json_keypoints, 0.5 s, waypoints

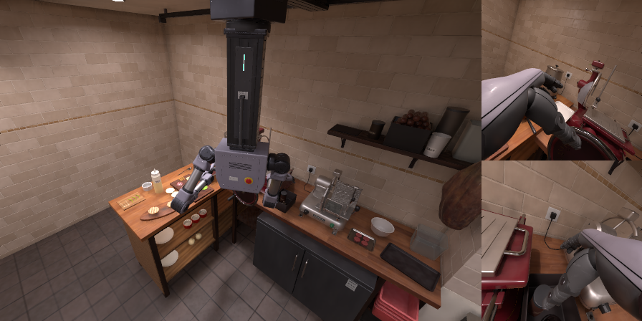R 529 -319 1145, 30 -5 -95, 54 -81 21, 96, tips 15 -12 123, 26 105 125, 5 106 126, -16 106 122, -40 102 103. L 360 226 1313, 54 -73 -41, -84 -45 -30, 96, tips 15 12 123, 26 -105 124, 5 -106 125, -16 -106 122, -40 -102 103. Base. Camera -997 -156 2211, 85 14 -50, 18 -98 3
{"right": {"points": [492.1, -313.1, 1259.0, 497.2, -271.4, 1132.6, 559.9, -365.8, 1157.1], "thumb": [14.7, -11.9, 123.0], "index": [25.9, 104.9, 124.6], "middle": [5.0, 106.2, 125.5], "ring": [-16.1, 106.1, 121.6], "little": [-39.8, 102.2, 103.1]}, "left": {"points": [295.0, 314.2, 1362.4, 311.4, 200.0, 1295.7, 408.8, 252.3, 1330.9], "thumb": [15.0, 12.0, 123.1], "index": [25.9, -105.4, 124.4], "middle": [5.0, -106.2, 125.3], "ring": [-16.1, -106.3, 121.7], "little": [-39.7, -102.0, 103.2]}, "base": [0.0, 0.0, 0.000]}

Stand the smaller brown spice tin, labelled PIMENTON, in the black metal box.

{"done": true}
